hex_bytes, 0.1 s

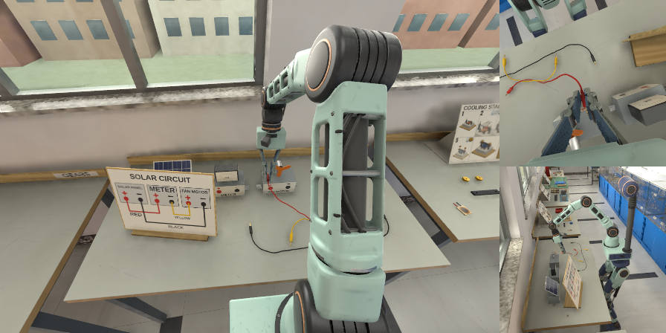R 70 543 492, -1 96 -30, -100 0 2, 11. Base. Camera 728, 0 71 71, 100 0 0

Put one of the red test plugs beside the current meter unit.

800800800800800800FFF805891803
